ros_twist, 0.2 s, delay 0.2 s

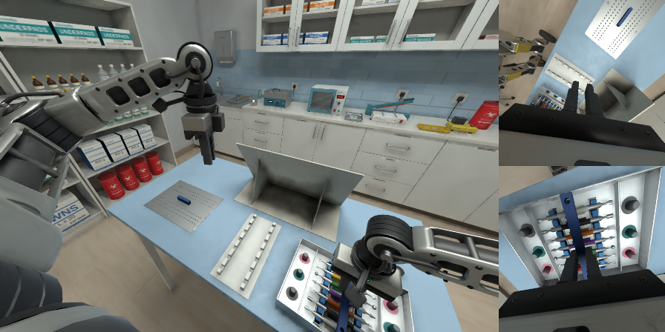R 380 -93 69, 0 0 -100, 10 99 0, 15. L 401 300 320, 0 0 -100, 94 34 0, 14. Base. Camera 119 40 538, 74 38 -55, 46 -89 0

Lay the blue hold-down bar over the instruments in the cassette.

right_twist: {linear: {x: 0.001, y: 0.000, z: -0.009}, angular: {x: 0.00, y: 0.00, z: 0.00}}
right_gripper: {position: 0.009}
left_twist: {linear: {x: 0.000, y: 0.000, z: 0.000}, angular: {x: 0.00, y: 0.00, z: 0.00}}
left_gripper: {position: 0.014}
cmd_vel: {linear: {x: 0.000, y: 0.000}, angular: {z: 0.00}}
